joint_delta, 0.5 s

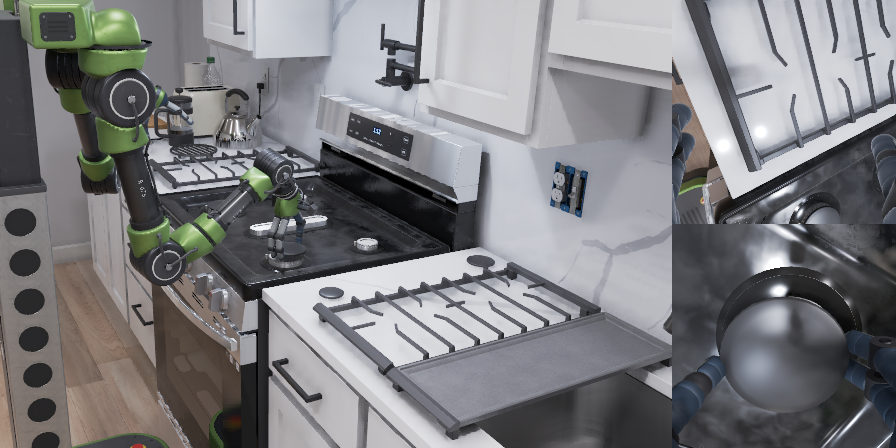R joints -7 4 121 16 -89 159, 504 -135 22, 0 0 -100, -84 -54 0, 84, tips 0 -51 145, 12 51 147, -12 50 146. L joints 64 21 121 59 -100 124, 421 600 181, 43 15 -89, 86 -37 35, 126, tips 0 75 145, 12 -74 147, -12 -74 147. Torso joints 620. Base. Camera -272 -1754 725, 46 82 -34, 88 -48 3

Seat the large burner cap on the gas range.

R500488501504511497485t500515500i500486500m500489500 B500500500
